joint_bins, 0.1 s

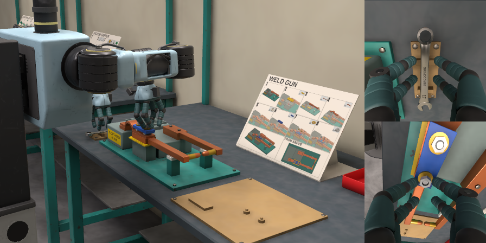R joints 89 -3 -96 77 -94 93 -112, 434 62 132, 3 -17 -99, 98 21 0, 21, tips 19 -18 131, 19 18 131, -19 18 131, -19 -19 131. L joints 96 72 -121 93 -89 65 103, 449 427 40, 0 0 -100, 11 99 0, 27, tips 19 22 131, 19 -22 131, -19 -22 131, -19 22 131. Torso joints 767. Base. Camera -527 -1288 611, 61 75 -27, 78 -63 1

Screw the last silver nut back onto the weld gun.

129 129 127 131 126 125 107 25 128 128 128 128 128 128 128 128 128 128 128 128 128 128 128 128 128 128 128 63 128 128 128 128 128 128 128 128 128 128 128 128 128 128 128 128
